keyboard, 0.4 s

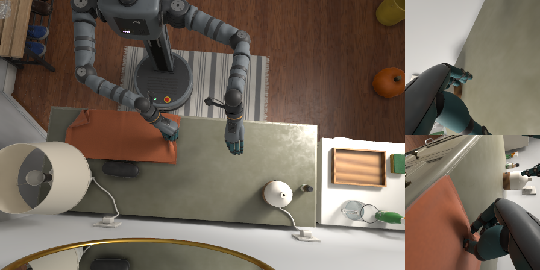R -127 1240 163, -7 82 -57, 100 2 -9, 1, tips 15 34 125, 16 56 126, 6 43 75, -10 40 66, -21 39 60. L 155 1146 154, 37 93 -9, 25 0 97, 96, tips 15 12 123, 21 -104 125, 4 -106 126, -13 -107 122, -28 -102 103. Camera 1259, 2 99 14, 100 -2 0

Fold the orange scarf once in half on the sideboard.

R> a2 r14 l1 x1 thumb 1 5 0 index 1 -4 -1
